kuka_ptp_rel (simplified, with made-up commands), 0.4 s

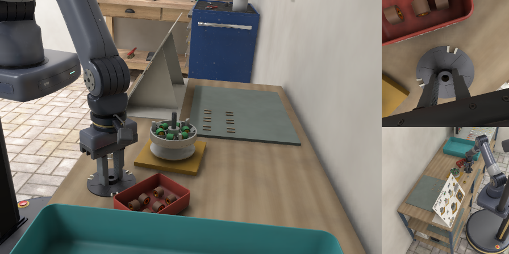R joints 30 61 80 0 39 -5, 485 -247 17, 0 0 -100, -42 -91 0, 26. Torso joints 587. Base. Camera 796 -797 445, -22 87 -44, 96 28 7

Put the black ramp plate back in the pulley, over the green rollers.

PTP_REL {A1 -0.73, A2 -3.46, A3 0.76, A4 0.00, A5 2.70, A6 0.73}
GRIP(0.1)
